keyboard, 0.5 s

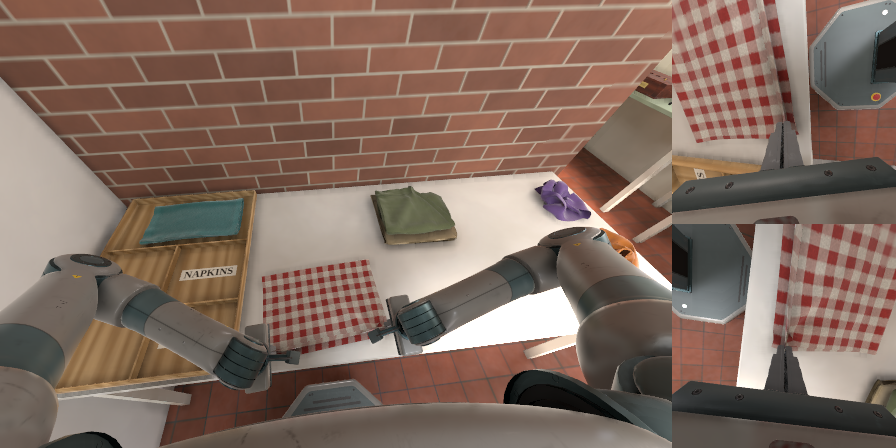R 157 743 218, -4 97 25, -16 -26 95, 2. L -180 743 150, -4 97 25, 16 26 -95, 2. Base. Head -7 51. Camera 1575, 0 78 63, 100 0 0

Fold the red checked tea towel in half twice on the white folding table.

R> d3 r14 s12 k8 l1 z30 L> d1 r15 s10 k8 l1 z30
